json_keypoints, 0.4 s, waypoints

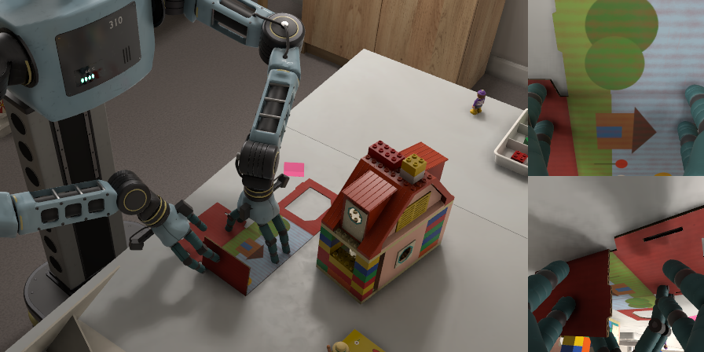R 438 -51 44, 34 48 -81, -87 49 -7, 78, tips 19 -47 131, 19 47 131, -19 47 131, -19 -46 132. L 487 69 14, 0 0 -100, 100 1 0, 112, tips 18 66 131, 19 -66 131, -19 -66 131, -19 66 131. Base. Camera 1145 -694 1111, -48 56 -67, 75 67 3
{"right": {"points": [397.6, -108.0, 141.7, 480.7, -74.7, 48.1, 395.8, -26.7, 40.8], "thumb": [18.6, -47.0, 131.2], "index": [18.6, 47.0, 131.0], "middle": [-18.6, 47.1, 131.0], "ring": [-18.6, -46.3, 131.8]}, "left": {"points": [486.9, 68.7, 134.4, 553.0, 69.3, 14.6, 421.3, 68.6, 14.3], "thumb": [18.4, 66.0, 131.1], "index": [18.6, -66.4, 130.9], "middle": [-18.6, -66.4, 130.8], "ring": [-18.6, 66.3, 131.0]}, "base": [0.0, 0.0, 0.000]}

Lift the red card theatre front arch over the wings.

{"right": {"points": [394.9, -102.0, 123.3, 480.2, -75.7, 29.2, 397.9, -22.9, 20.5], "thumb": [18.6, -47.4, 130.6], "index": [18.6, 47.1, 131.0], "ring": [-18.6, -44.4, 132.0]}, "left": {"points": [487.8, 87.6, 145.8, 543.0, 87.8, 25.8, 432.6, 87.6, 25.8], "thumb": [18.4, 53.0, 131.0], "index": [18.6, -53.4, 130.9], "middle": [-18.6, -53.4, 130.8], "ring": [-18.6, 53.3, 131.0]}, "base": [0.0, -0.1, -0.001]}
